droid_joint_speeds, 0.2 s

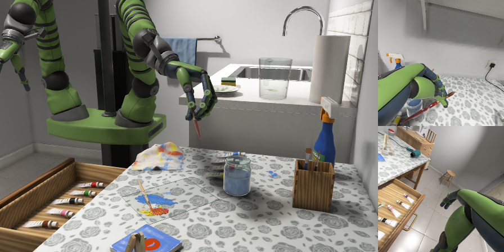R joints -60 31 -33 91 -28 42 46, 623 34 224, 0 0 -100, 100 0 0, 118, tips 15 -28 141, 23 110 144, 6 110 144. L joints -21 35 -59 81 127 -30 -51, 736 639 230, 62 24 -75, 21 -97 -14, 3, tips 15 -33 146, 23 -51 144, 6 -52 144. Torso joints 280. Camera 1455 835 423, -92 -26 -29, -27 96 0

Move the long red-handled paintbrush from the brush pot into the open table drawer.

[0.00, 0.00, 0.00, -0.01, 0.00, 0.01, 0.00, 0.00, 0.000, 0.000, 0.000, 0.000, 0.000, 0.000, 0.000, 0.000, 0.000, -0.26, 0.00, 0.23, -0.04, 0.17, -0.59, -0.34, 1.00, 0.000, 0.000, 0.000, 0.000, 0.000, 0.000, 0.000, 0.000, 0.000, -0.003]
